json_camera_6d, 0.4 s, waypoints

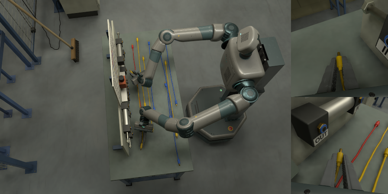R -104 -188 2053, -43 -32 84, 81 -56 20, 15. L -28 341 1860, -11 94 31, -98 -15 10, 14. Base. Camera 2715, -4 -38 -93
{"right": {"position": [-0.104, -0.188, 2.053], "rotation": [-0.402, -0.766, -0.501, 0.807, -0.555, 0.201], "gripper": 0.015}, "left": {"position": [-0.028, 0.341, 1.860], "rotation": [-0.144, 0.295, -0.945, -0.983, -0.151, 0.102], "gripper": 0.014}, "base": [0.000, 0.000, 0.000]}

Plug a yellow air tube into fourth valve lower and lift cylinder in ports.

{"right": {"position": [-0.103, -0.188, 2.053], "rotation": [-0.402, -0.766, -0.502, 0.807, -0.556, 0.201], "gripper": 0.000}, "left": {"position": [-0.027, 0.342, 1.860], "rotation": [-0.144, 0.297, -0.944, -0.983, -0.151, 0.103], "gripper": 0.000}, "base": [0.000, 0.000, 0.000]}
